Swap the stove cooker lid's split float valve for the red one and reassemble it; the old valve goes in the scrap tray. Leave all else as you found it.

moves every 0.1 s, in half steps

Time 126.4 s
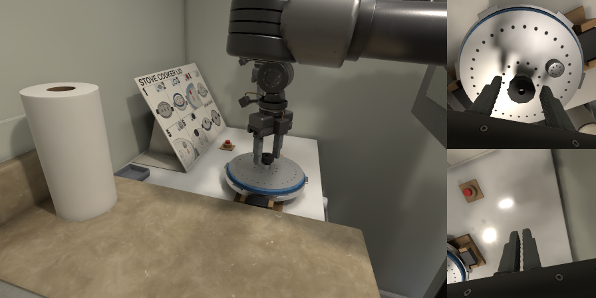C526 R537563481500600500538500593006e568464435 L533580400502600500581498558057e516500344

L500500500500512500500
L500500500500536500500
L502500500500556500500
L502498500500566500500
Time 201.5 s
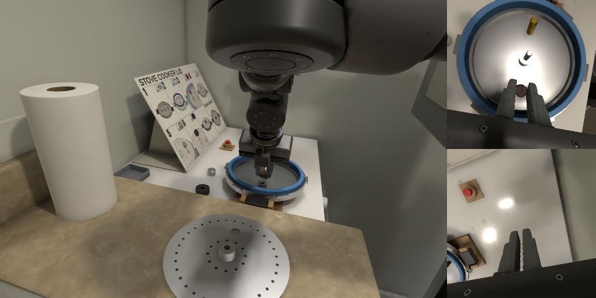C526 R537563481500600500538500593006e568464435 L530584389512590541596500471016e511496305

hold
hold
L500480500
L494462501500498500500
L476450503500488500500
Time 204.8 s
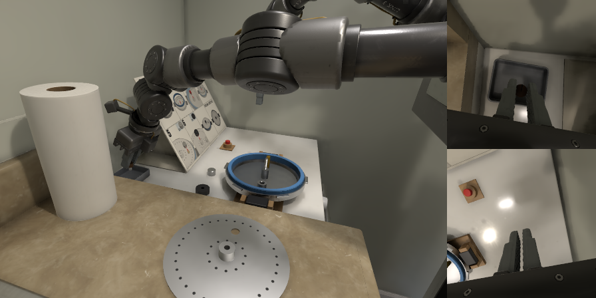C526 R537563481500600500538500593006e568464435 L440588401458588520541500591016e521513355

L495546505
L498526502
L500514500
hold
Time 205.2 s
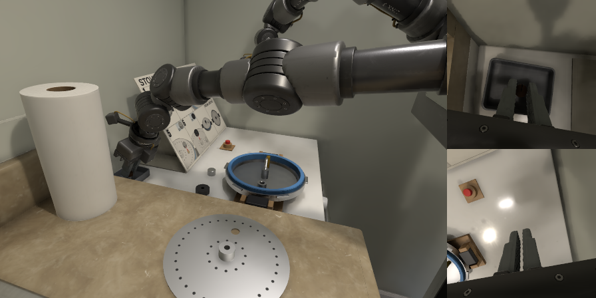C526 R537563481500600500538500593006e568464435 L439595401457588520542500591016e525521360

hold
hold
L500498500500500500516
hold
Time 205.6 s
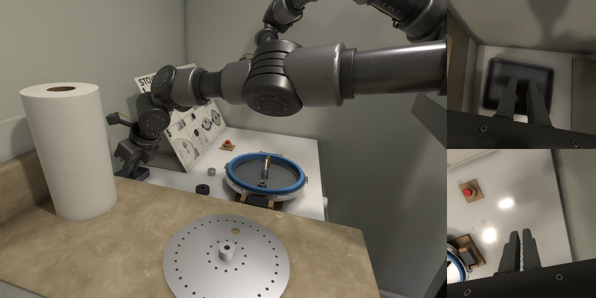C526 R537563481500600500538500593006e568464435 L439595402457588520542500591016e525521360

hold
hold
hold
hold
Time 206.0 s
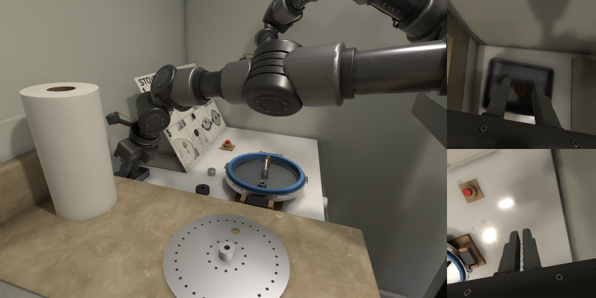C526 R537563481500600500538500593006e568464435 L439595402457588520542500591032e525521360

hold
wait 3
L502490498
L503472497e486470485
L511462495e473458461
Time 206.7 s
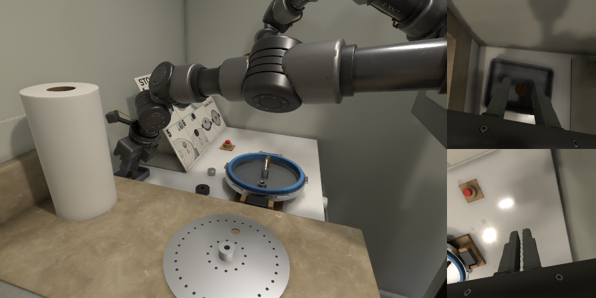C526 R537563481500600500538500593006e568464435 L439593401457588520542500591032e524518359

L523458495500502498500
L527450494e458462413
L533452493500504500500
L555466490500508500500
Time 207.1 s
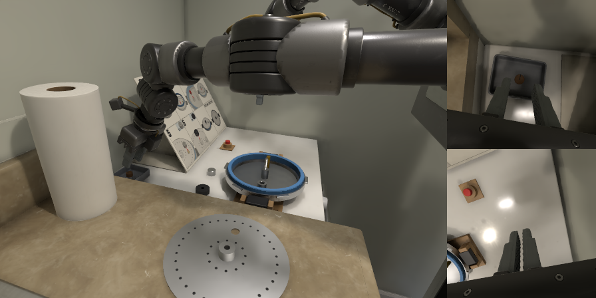C526 R537564481500600500538500593006e568465435 L444584400457588520543500590032e516511344

L577476485500512498500
L591486484499514496500
L593490483499512496500
L595492485500512498500e492494436
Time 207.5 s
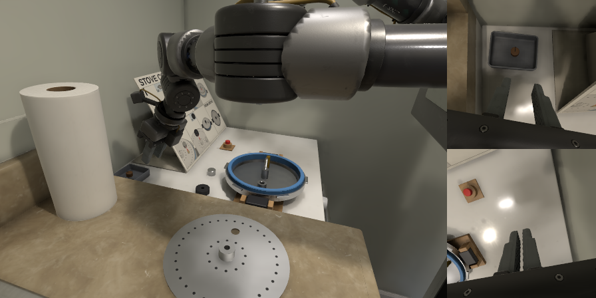C526 R537563481500600500538500593006e569465435 L459580397459588523550501587032e512509326

L595494493500514498500
L589494515499516496500
L580498539499516496500
L565504563499516496500
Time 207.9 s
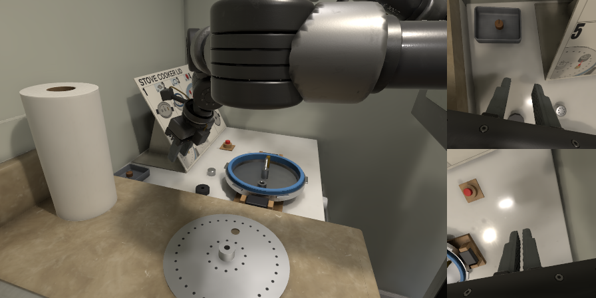C526 R537563481500600500538500593006e568465435 L476578399462588527559501581032e511508321

L554506576497518497500
L548504586497518497500e510494572
L546502586500516498500
L548500586500516498500
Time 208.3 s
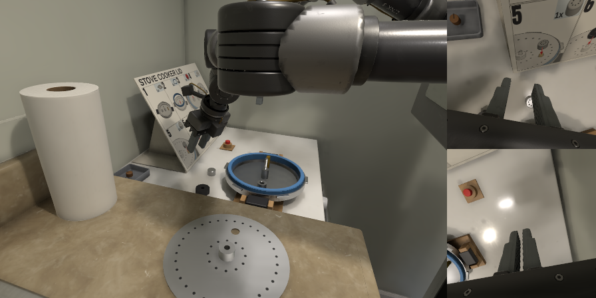C526 R537563481500600500538500593006e568464435 L486579415467589530568501574032e513508334

L547502584500516498500
L547502584500516498500
L545502584500516500500
L545502584500516500500e529494574
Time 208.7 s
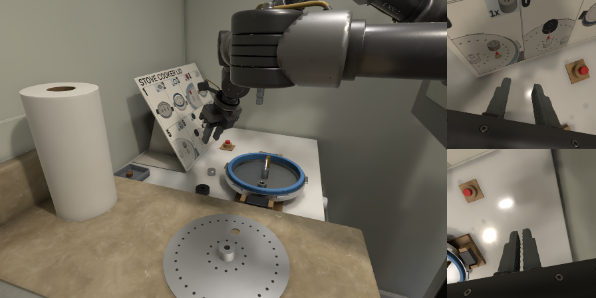C526 R537563481500600500538500593006e568464435 L495579431471590533575500566032e518508348

L545500584500516500500
L545498582500516498500
L547500582498518498500
L545506582498516500500
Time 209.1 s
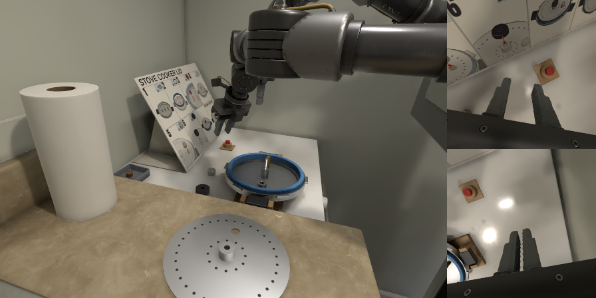C526 R537563481500600500538500593006e569465434 L504579447476590535582500557032e525507363

L538516580500514500500
L521534567500510500500
L505548550500506500500
L497546531
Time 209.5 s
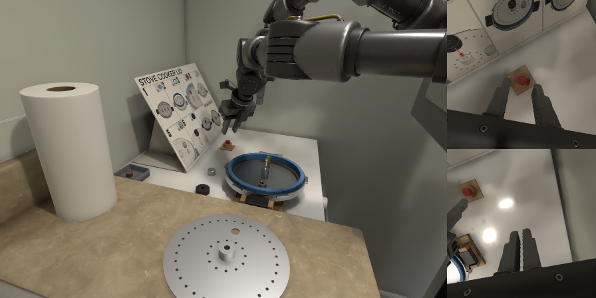C526 R537563481500600500538500593006e569465434 L509585461478591536586500551032e535511377

L494534520
L495518507
L498506502
hold
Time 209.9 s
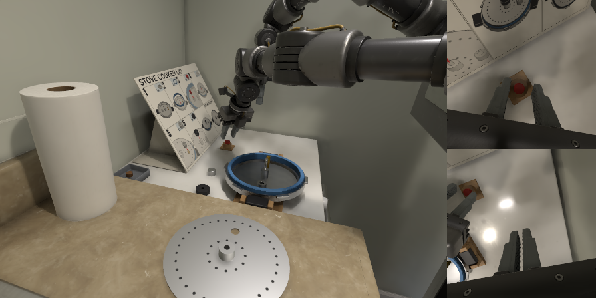C526 R537563481500600500538500593006e569465434 L508590463478591536586500551032e539514380

hold
L500500500500500500495
L500504500
L500508500
L500510498500500500505
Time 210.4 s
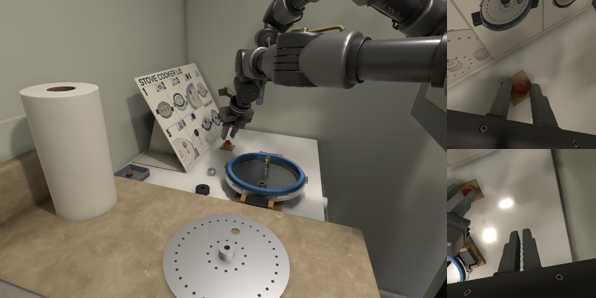C526 R537563481500600500538500593006e569465435 L508591463478591536586500551026e539515381

L500510498502500500514
L500512498
L500512500
L500512500500500500486
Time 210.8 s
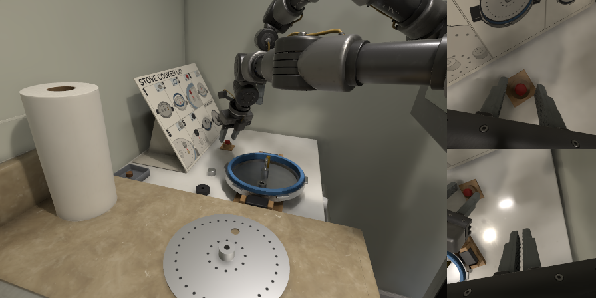C526 R537563481500600500538500593006e569465435 L508593463479590537586500551041e539516380

L502510500
L502508500
L500504500
hold
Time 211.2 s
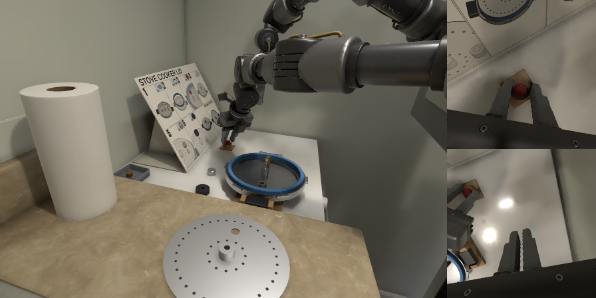C526 R537563481500600500538500593006e569465435 L508595463479590537586500551027e539517380

hold
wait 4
L502502498
hold
hold
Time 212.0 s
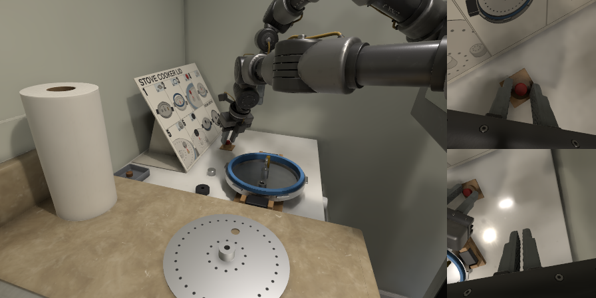C526 R537563481500600500538500593006e569465435 L508595463479590537586500551027e539517380

hold
L500500500500500500473
hold
hold
hold
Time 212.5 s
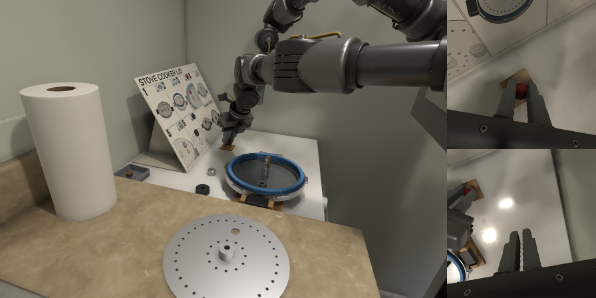C526 R537563481500600500538500593006e569465435 L508595463479590537586500551016e539517380

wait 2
L500496500
L500492500
L500488500
L500488500
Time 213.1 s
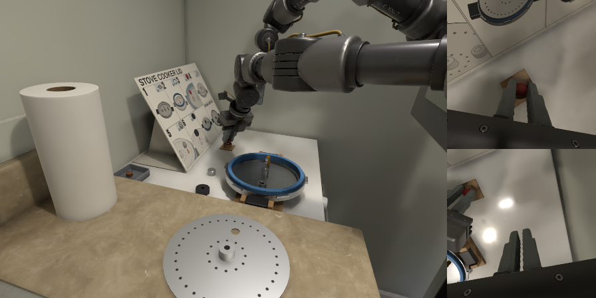C526 R537563481500600500538500593006e569465435 L508593463479590537586500551016e539517380

L500486500
L502486500
L502486500
L500488500
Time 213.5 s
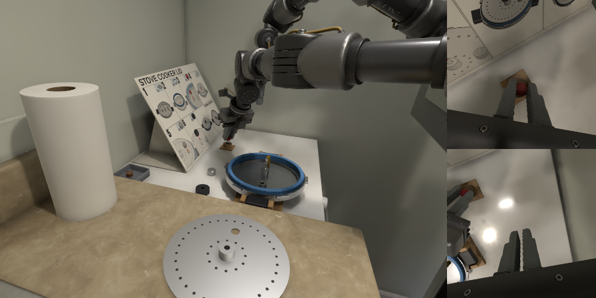C526 R537563481500600500538500593006e569465435 L508591463479590537586500551016e538515380

L498488500
L500488500
L500490500
hold
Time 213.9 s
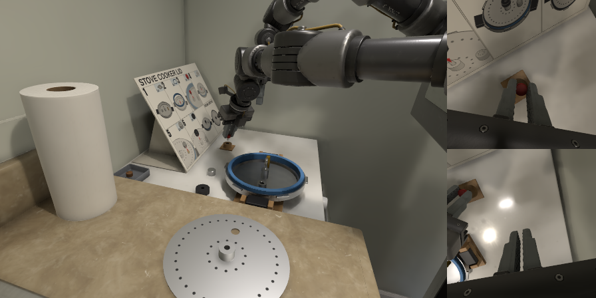C526 R537563481500600500538500593006e569465435 L508589463479590537586500551016e538514379

L500498498
hold
hold
hold
L502484491
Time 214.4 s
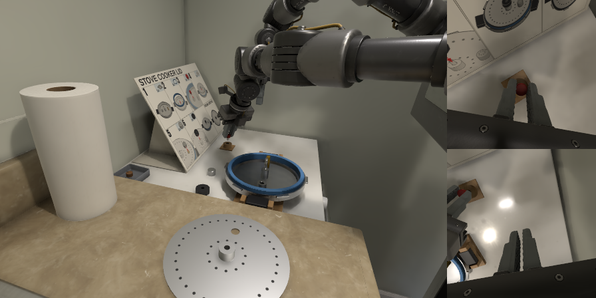C526 R537563481500600500538500593006e569465435 L508589463479590537586500551016e538514379

L502464483
L506444470500502500500
L509438457500506500500
L515448439500512500500e445466428
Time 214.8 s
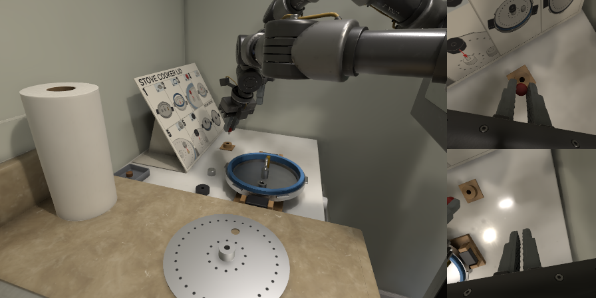C526 R537563481500600500538500593006e569465435 L509580458479590537587500549016e531509372

L518466426500520498500
L521482418500526498500
L522492413500530498500
L524494413500530498500
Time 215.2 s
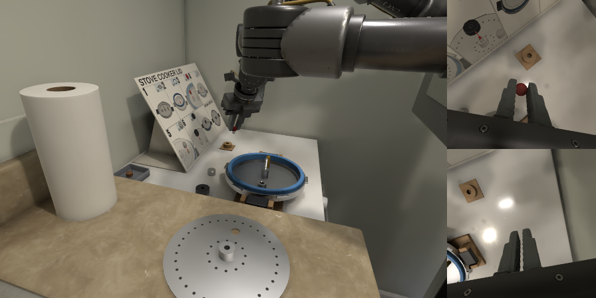C526 R537563481500600500538500593006e568464435 L513575443485590540594500535016e520506355

L524496413498530498500
L522496413498530498500
L522494413500532500500e474494410
L522494413500530500500
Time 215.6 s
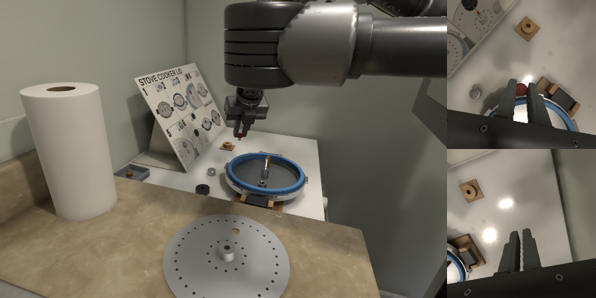C526 R537563481500600500538500593006e568464435 L517574426493590542599500516016e514506337

L524496413500530498500
L522494413500530498500
L524496413500532498500
L524496415500530498500
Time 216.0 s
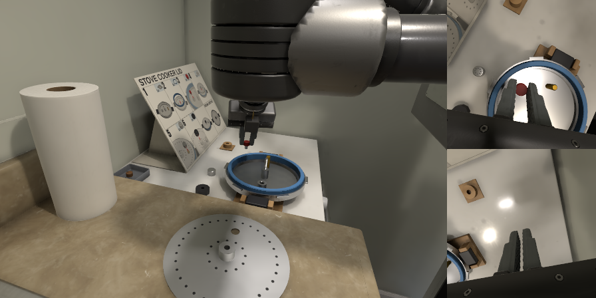C526 R537563481500600500538500593006e568464435 L521572409501590543600500496016e511506319

L528502416498530498500
L536512420498528498500
L542526429500526500500
L537544447500520500500
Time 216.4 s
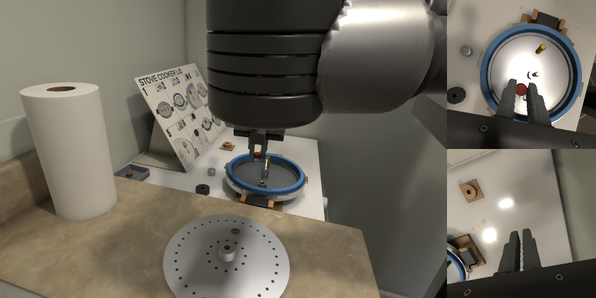C526 R537563481500600500538500593006e568464435 L527574394509590542597500478016e511508305

L528554467500514498500e504532472
L513550485
L505538495
L500520500
